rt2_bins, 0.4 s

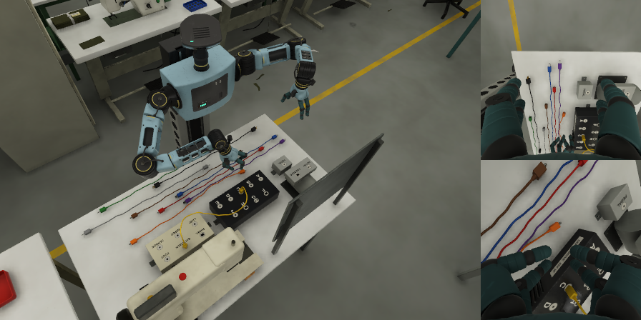R 391 -45 113, 22 35 -91, 65 64 40, 21, tips 19 -19 109, 19 19 109, -19 22 131, -19 -23 131. L 372 310 276, 0 0 -100, 100 0 0, 112, tips 19 66 131, 19 -66 131, -19 -66 131, -19 66 131. Base. Camera 969 -558 1306, -41 38 -83, 61 79 6

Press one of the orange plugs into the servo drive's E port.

0 125 136 128 158 155 101 206 128 128 128 128 128 128 128 128 128 128 128 128 128 128 128 128 128 128 0 128 128 128 128 128 128 128 128 128 128 128 128 128 128 128
